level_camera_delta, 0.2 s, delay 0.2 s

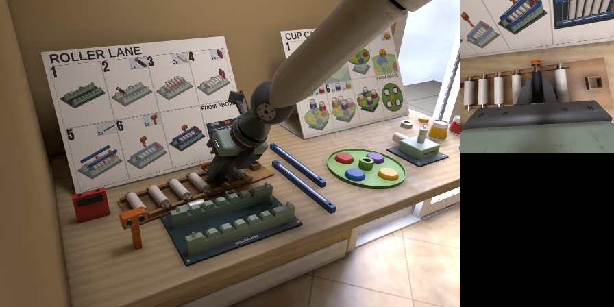R -25 399 668, -45 83 33, 81 23 54, 20. Base. Camera 425, 0 47 88, 100 -1 0

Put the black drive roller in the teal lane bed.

R500493500500500500490 B500500500
